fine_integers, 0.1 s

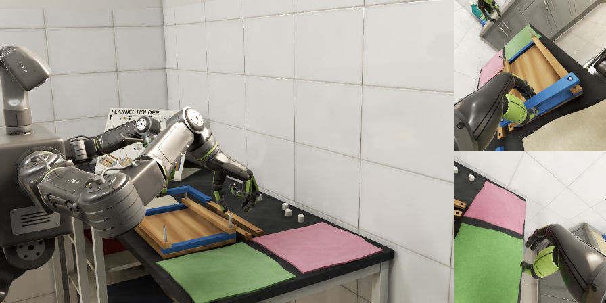R 412 -381 177, 0 0 -100, 94 -34 0, 32, tips 15 24 124, 24 70 125, 7 71 125, -10 40 66, -21 39 59. L 424 131 84, -2 -2 -100, 2 100 -2, 16, tips 16 -32 124, 24 -63 126, 7 -63 125, -10 -43 56, -22 -42 51. Base. Camera -142 -1356 549, 47 86 -21, 87 -49 -3
41232,-38067,17747,-25745,-17993,-70,3192,1523,2357,12411,2363,7020,12513,657,7078,12542,-989,4016,6562,-2120,3878,5938,42436,13068,8372,-263,-31242,287,1640,1591,-3161,12396,2393,-6287,12558,697,-6314,12481,-996,-4310,5606,-2181,-4165,5073,0,0,0

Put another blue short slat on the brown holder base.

41224,-38062,17754,-25745,-17993,-70,3199,1539,2365,12413,2359,7058,12514,653,7106,12545,-993,4053,6541,-2069,3886,5950,42401,13107,7061,-258,-31245,284,184,1851,-5563,11492,2186,-5076,12151,604,-5178,11998,-1019,-4256,5572,-2143,-4165,5068,-3,-2,-2
